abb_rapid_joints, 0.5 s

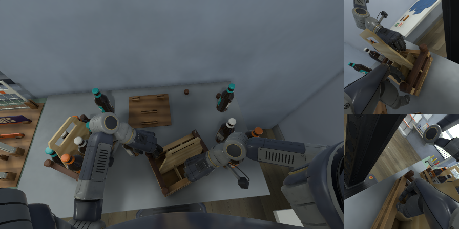R joints 76 58 -141 111 74 -40 -74, 211 -105 87, 9 5 -99, -36 93 2, 0, tips 15 36 124, 16 58 125, 6 44 74, -9 40 67, -21 39 59. L joints -62 -2 53 101 38 -98 -86, 308 67 110, 1 1 -100, 20 98 2, 42, tips 15 -18 125, 24 -76 126, 6 -76 125, -10 -40 66, -22 -39 59. Torso joints 750. Base. Head -6 60. Camera 98 -8 774, 49 -5 -87, -10 -99 0
T_ROB_R: MoveAbsJ [76.1,58.3,-140.8,111.2,74.4,-40.3,-74.0], vmax, fine, tool0;
T_ROB_R: g_MoveTo 0.0;
T_ROB_R: Set_thumb [15.0,36.5,124.0];
T_ROB_R: Set_index [15.8,57.7,125.4];
T_ROB_R: Set_middle [6.4,43.7,74.4];
T_ROB_R: Set_ring [-9.5,40.2,66.5];
T_ROB_R: Set_little [-21.1,39.0,59.4];
T_ROB_L: MoveAbsJ [-62.2,-2.3,52.6,100.7,38.5,-98.4,-86.0], vmax, fine, tool0;
T_ROB_L: g_MoveTo 42.4;
T_ROB_L: Set_thumb [15.0,-18.2,124.5];
T_ROB_L: Set_index [23.9,-75.7,125.9];
T_ROB_L: Set_middle [6.2,-75.6,125.2];
T_ROB_L: Set_ring [-9.8,-40.4,66.2];
T_ROB_L: Set_little [-21.6,-38.9,58.9];
Set_torso [749.8];
Set_base [0.0,0.0,0.0];
Set_head [-5.8,60.1];

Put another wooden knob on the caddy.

T_ROB_R: MoveAbsJ [75.9,57.8,-141.2,109.8,74.0,-40.1,-74.5], vmax, fine, tool0;
T_ROB_R: g_MoveTo 3.2;
T_ROB_R: Set_thumb [16.0,34.6,125.0];
T_ROB_R: Set_index [15.0,61.5,126.6];
T_ROB_R: Set_middle [6.4,43.6,74.5];
T_ROB_R: Set_little [-21.0,39.1,59.2];
T_ROB_L: MoveAbsJ [-57.8,-23.0,32.3,113.4,32.3,-61.9,-34.7], vmax, fine, tool0;
T_ROB_L: g_MoveTo 42.5;
T_ROB_L: Set_thumb [15.0,-18.3,124.5];
T_ROB_L: Set_index [23.9,-75.8,125.9];
T_ROB_L: Set_middle [6.2,-75.7,125.2];
T_ROB_L: Set_ring [-9.8,-40.4,66.3];
T_ROB_L: Set_little [-21.4,-39.0,58.6];
Set_base [0.1,0.0,0.0];
